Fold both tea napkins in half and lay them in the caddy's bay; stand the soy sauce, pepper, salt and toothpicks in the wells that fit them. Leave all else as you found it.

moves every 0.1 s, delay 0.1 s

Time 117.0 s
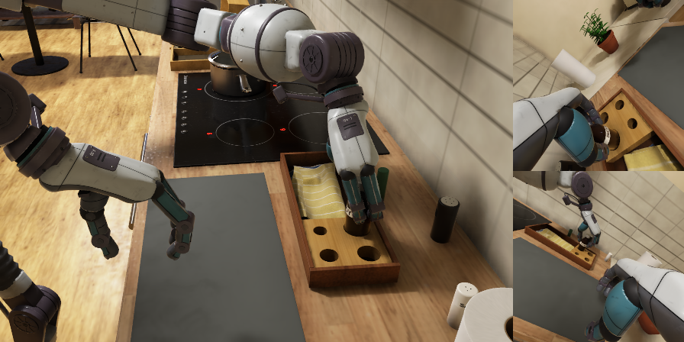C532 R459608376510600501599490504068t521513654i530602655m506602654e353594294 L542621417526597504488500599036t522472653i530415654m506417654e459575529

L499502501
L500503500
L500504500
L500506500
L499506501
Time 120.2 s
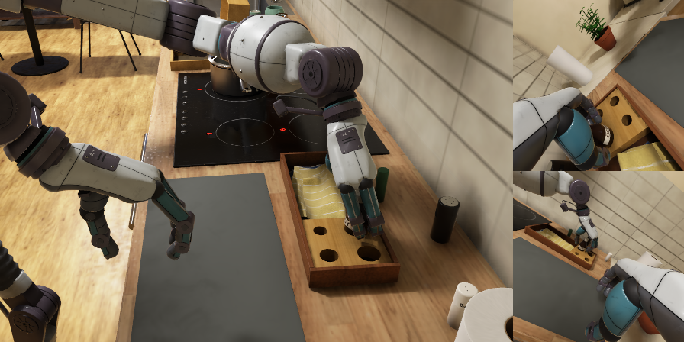C532 R459608376510600501599490504068t521513654i530602655m506602654e353594294 L542627417526596504488500599056t522482653i530405655m506405655e458578529

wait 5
L500498500
L501496500
L502492501
L503490501
L505488501
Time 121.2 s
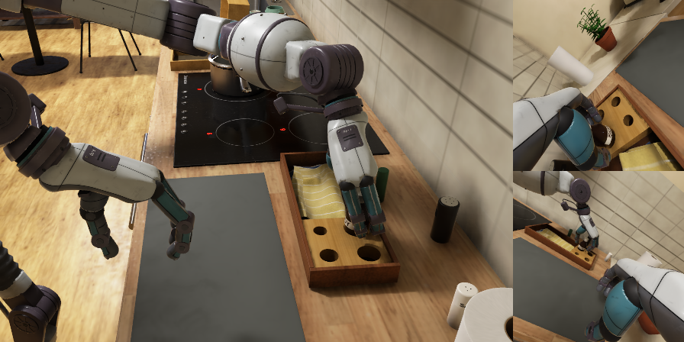C532 R459608376510600501599490504068t521513654i530602655m506602654e353594294 L542626417526596504488500599058t522482653i530403655m506403655e458577529

L507487500
L511487501
L517488501
L515492501
hold
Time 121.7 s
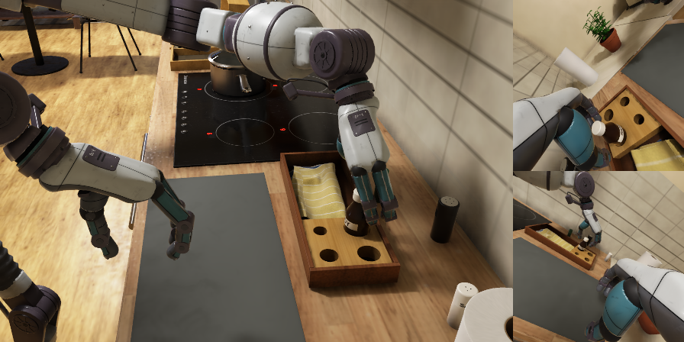C532 R459608376510600501599490504068t521513654i530602655m506602654e353594294 L547619418526596504488500599058t522482653i530403655m506403655e460574526

hold
hold
L509496501
L519493502
L525493502
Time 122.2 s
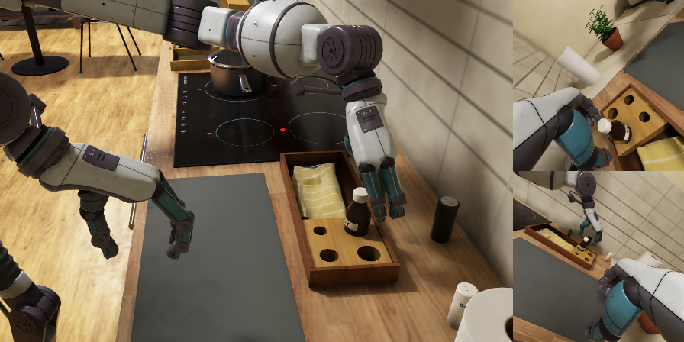C532 R459608376510600501599490504068t521513654i530602655m506602654e353594294 L550618418526596504488500599058t522482653i530403655m506403655e460573524

L526495502
L525497502
L525499502
L525502502
L526503502e505490477
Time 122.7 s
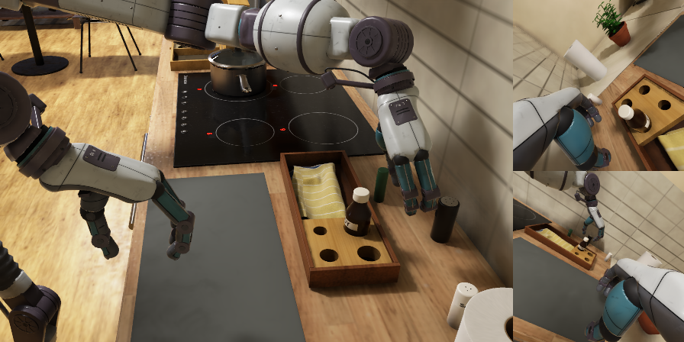C532 R459608376510600501599490504068t521513654i530602655m506602654e353594294 L563616419525597503488500599058t522482653i530403655m506403655e463569514

L525505503
L524507503
L521510502
L518513501
L513516501
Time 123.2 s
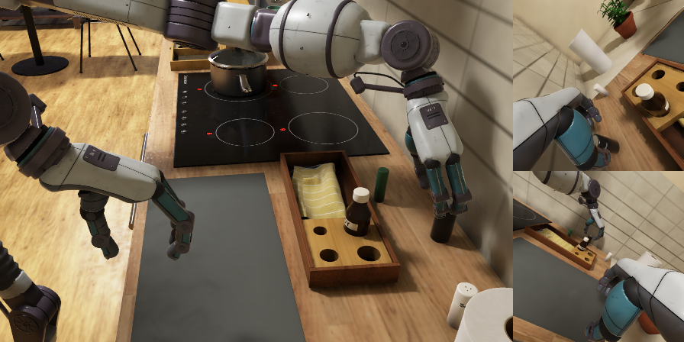C532 R459608376510600501599490504068t521513654i530602654m506602654e353594294 L576619420525597503488500599058t522482653i530403655m506403655e466565500

L510515501
L508513501
L506509501
L504507500
L502505501
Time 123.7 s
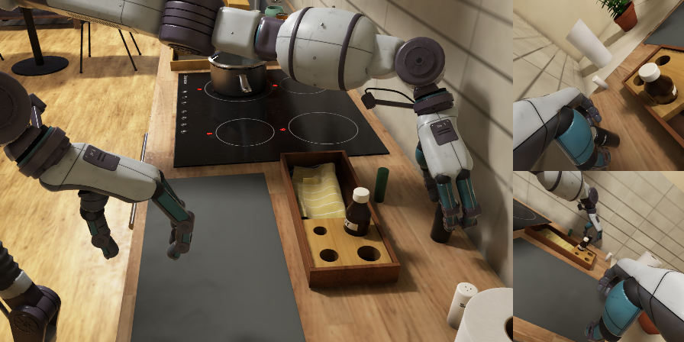C532 R459608376510600501599490504068t521513654i530602655m506602654e353594294 L581626421526597503488500599058t522482653i530403655m506403655e466564489

L501503500
hold
hold
hold
Lt500497500i500502500m500502500
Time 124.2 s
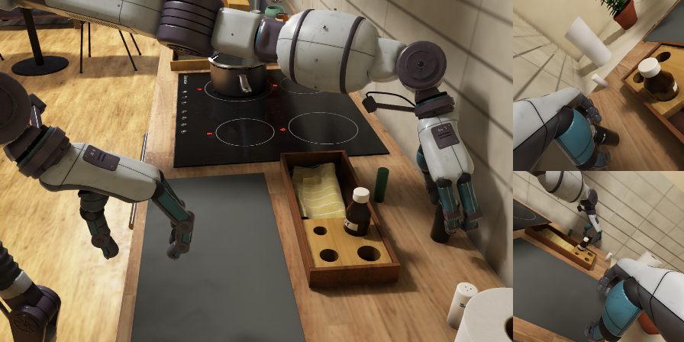C532 R459608376510600501599490504068t521513654i530602655m506602654e353594294 L582627421526596504488500599058t522482653i530403655m506403655e465564487

Lt500493500i500505500m500505500
Lm500505500
Li500505500m500505500
Lt500497500i500505500m500505500
Lt500497500i500505500m500505500
Lt499497500i500505500m500505500
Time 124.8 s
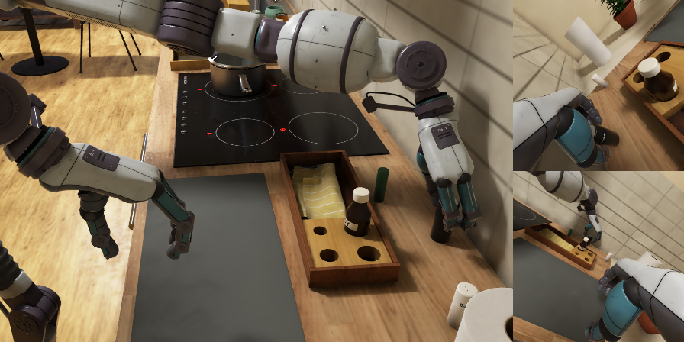C532 R459608376510600501599490504068t521513654i530602654m506602654e353594294 L582627421526596504488500599045t522475653i530410655m506409655e465564487

Lt499497500i500505500m500505500
Lt500496500i500505500m500505500
Lt500496500i500505500m500505500
Lt500496500i500505500m500505500
Lt500496500i499500500m500505500
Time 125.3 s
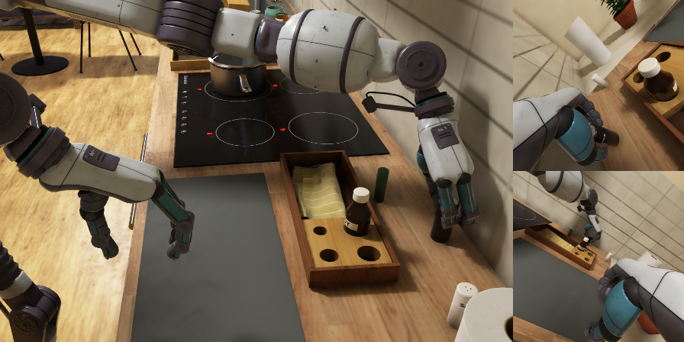C532 R459608376510600501599490504068t521513654i530602654m506602654e353594294 L581627421526596504488500599033t521470653i530417655m506417655e465564487

Lt500501500i500499500m500505500
Lt500499500i500502500m500501500
Lt501493499i500507499m500502499
Lt501486497i500510498m500503498
Lt501488498i500507498
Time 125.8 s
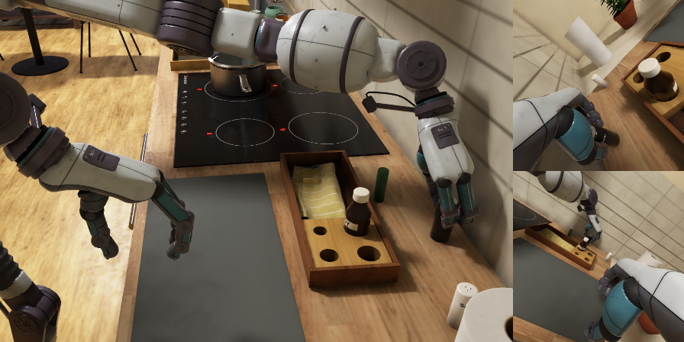C532 R459608376510600501599490504068t521513654i530602655m506602654e353594294 L581627421526596504488500599030t521470653i530419655m506421655e465564487

Lt501488498i500508498
hold
L500499500t501488497i499508498
L500497500
L499494500
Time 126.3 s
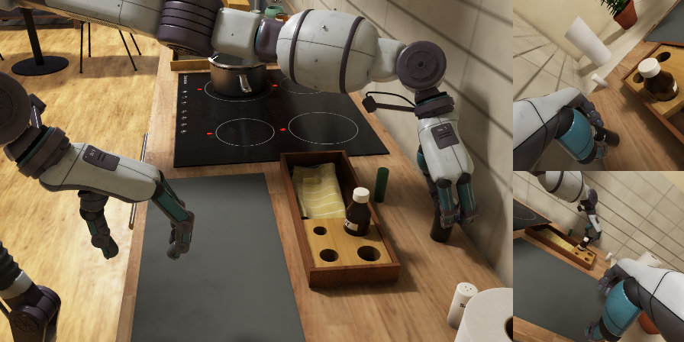C532 R459608376510600501599490504068t521513654i530602654m506602654e353594294 L581627421526597504488500599028t521468653i530419655m505421654e465564487

L498489500
L497486500
L496483500
L495482499500499500500t501486497i500510497m501504499
L495482496499497500500t501485497i500511497
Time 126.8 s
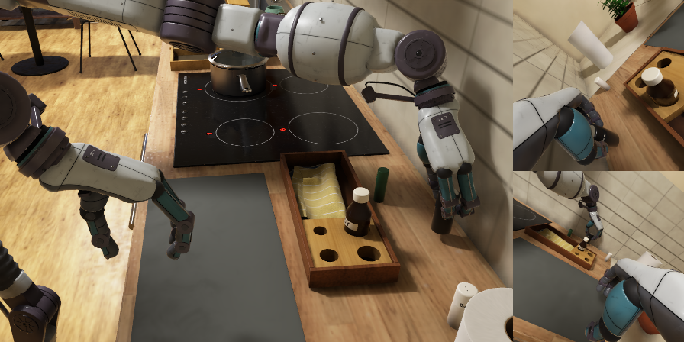C532 R459608376510600501599490504068t521513654i530602654m506602654e353594294 L580622421526596504488499599028t521468653i530419655m505421654e466563492

L495483494499496500500t501484496m500505498
L493488491500493501500m500505498e501497513
L492492487500490501500e500498513
L491497485500488500500e499501511
L491499483499488500500
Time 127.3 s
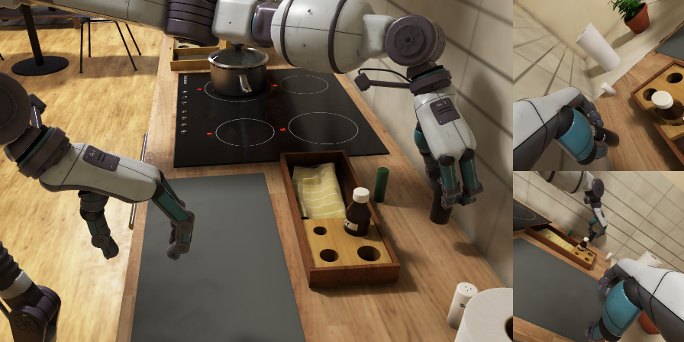C532 R459608376510600501599490504068t521513654i530602655m506602654e353594294 L577614417525597506477499597027t521468653i530419655m506421654e466562499

L491499484499487500500
L491500484500487500500
L491500483500487499500
L491498483500487499500
L489499485500487500500
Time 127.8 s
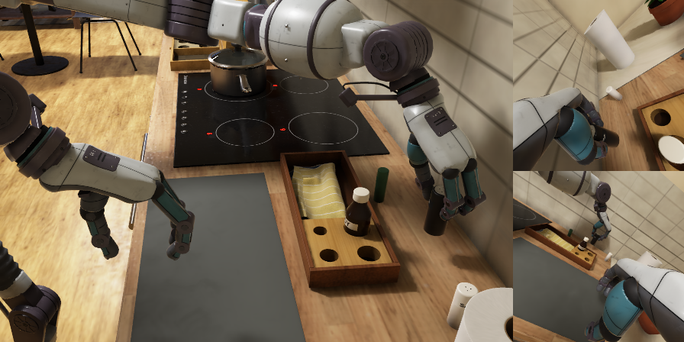C532 R459608376510600501599490504068t521513654i530602654m506602654e353594294 L573614409523597512455500589027t521468653i530419655m506421654e466563501

L488498486500487500500
L486499489500487500500
L484500493500487500500
L483500496500487500500e500499506
L483499496500487500500
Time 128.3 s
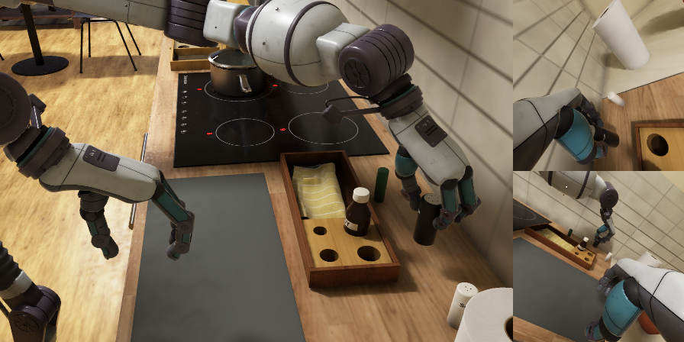C532 R459608376510600501599490504068t521513654i530602654m506602654e353594294 L566614403520597517435500576027t521468653i530419655m506421654e466564501

L483498495500487500500
L482500495500488500500
L482501496501488500500
L483500497501488500500
L484501497500489500500
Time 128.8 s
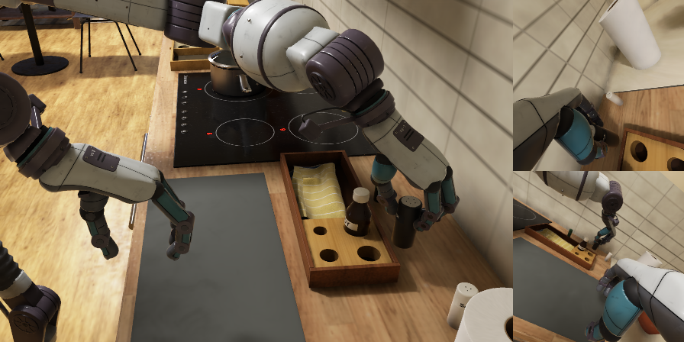C532 R459608376510600501599490504068t521513654i530602654m506602654e353594294 L557614401516597521419500559027t521468653i530419655m506421654e466564502

L485503497500490500500t503484496
L486505498501491500500
L486505499501493500500
L487506500500494501500e500501500
L489506500500495501500
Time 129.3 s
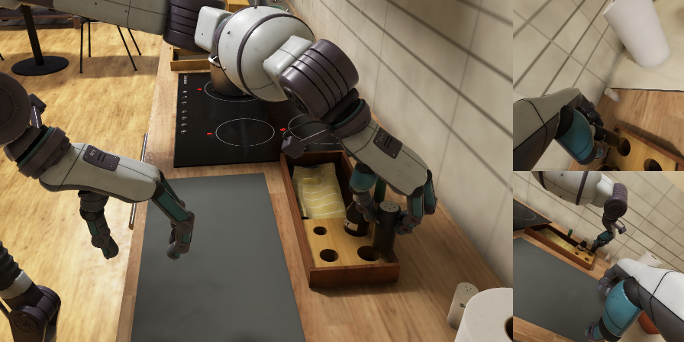C532 R459608376510600501599490504068t521513654i530602655m506602654e353594294 L549615400512596523410501544027t522468653i530419655m506421654e465567501

L492504500500497500500
L494503499500498500500
hold
L499501500
L500500500501500500500
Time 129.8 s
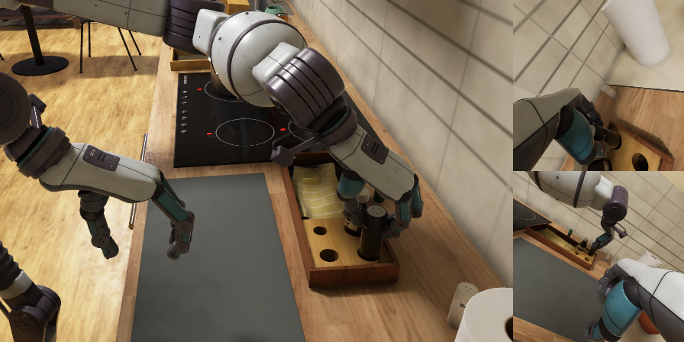C532 R459608376510600501599490504068t521513654i530602655m506602654e353594294 L545617400511597523408501539027t522468653i530419655m506421654e465568502

hold
L500499500
hold
hold
L500501500
L500502500
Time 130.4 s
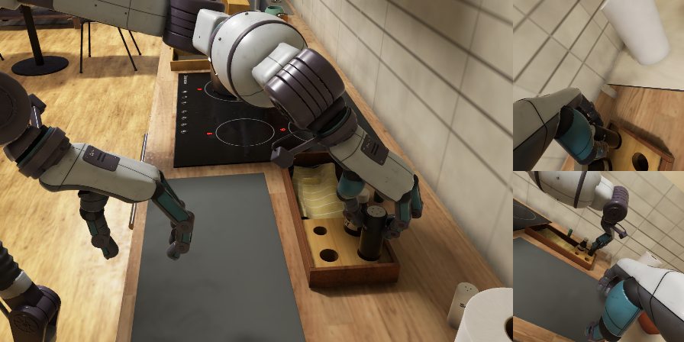C532 R459608376510600501599490504068t521513654i530602655m506602654e353594294 L545618400511596524408500539027t522468653i530419655m506421654e465567502

L500504500
L500504500
L500504500
L500503500
L500503500
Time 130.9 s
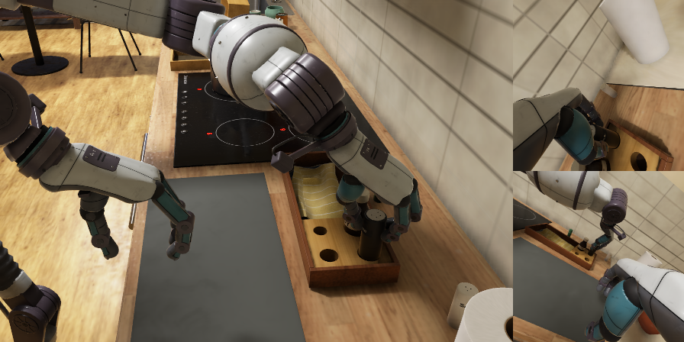C532 R459608376510600501599490504068t521513654i530602655m506602654e353594294 L545619400510596524408500539027t522468653i530419655m506421654e465568501

L500503500
L500504500
L500505500
L500506500
L500506500
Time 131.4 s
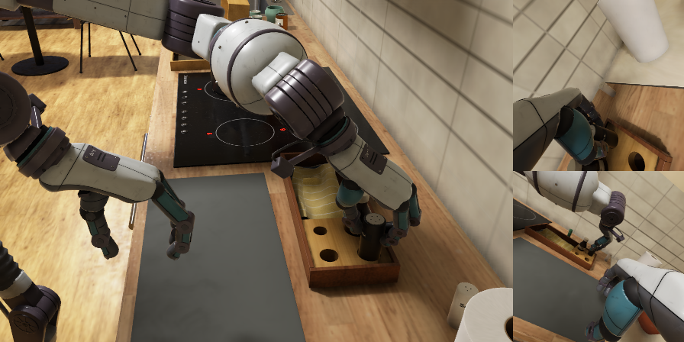C532 R459608376510600501599490504068t521513654i530602654m506602654e353594294 L545622400510596524408500539027t522468653i530419655m506421654e464570501

L500506500
L500506500
L500505500
L500503500
L500502500
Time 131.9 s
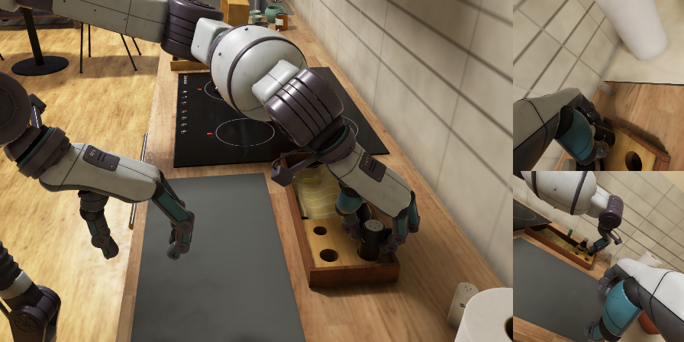C532 R459608376510600501599490504068t521513654i530602655m506602654e353594294 L545625400510596524408500539027t522468653i530419655m506421654e464571501

L500503500
L500503500
L499504500
L499505500
L500500500
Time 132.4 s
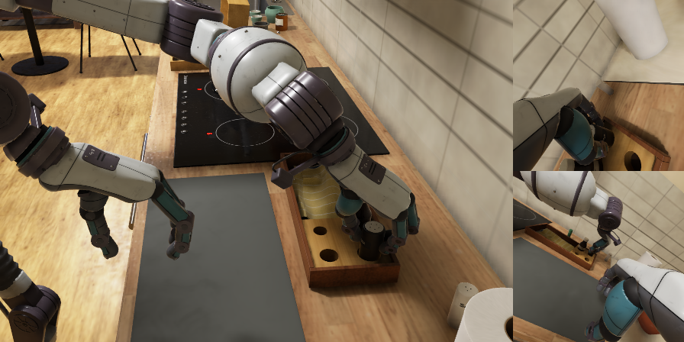C532 R459608376510600501599490504068t521513654i530602654m506602654e353594294 L545626400511596524408500539027t521468653i530419655m506421654e464572501

hold
hold
hold
hold
hold
Lt501488498i499509498m500503499
